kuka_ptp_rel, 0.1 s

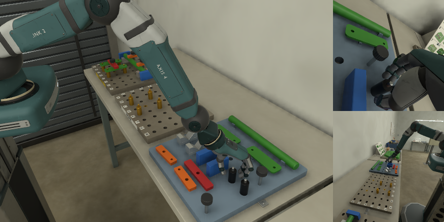R joints 19 62 92 -11 0, 652 -190 914, 0 0 -100, 95 -33 0, 35, tips 15 22 124, 24 72 125, 6 72 125. Torso joints 814. Base. Camera 370 -730 1529, 14 83 -54, 98 -20 -6

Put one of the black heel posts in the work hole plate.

GRIP(19.5)
SET_thumb({thumb_x -0.2, thumb_y 11.3, thumb_z 0.0})
SET_index({index_x 0.0, index_y -10.9, index_z 0.0})
SET_middle({middle_x 0.9, middle_y -11.7, middle_z 0.0})
